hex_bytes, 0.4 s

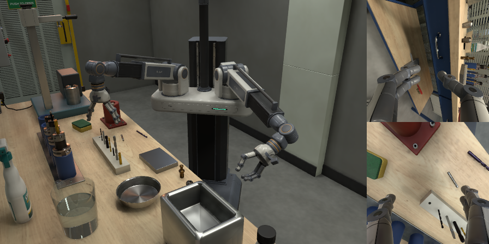R -397 565 1332, 0 100 0, 97 0 -25, 126, tips 0 -75 146, 12 74 147, -12 74 147. L 213 694 1043, -78 54 -31, -55 -83 -5, 33, tips 0 28 145, 12 -22 146, -12 -22 146. Camera 1563, -1 41 91, 100 3 0

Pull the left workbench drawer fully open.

80080080080080080000080080080080080080080080080087F853B834DC94268CB7A800861831800772825800772825
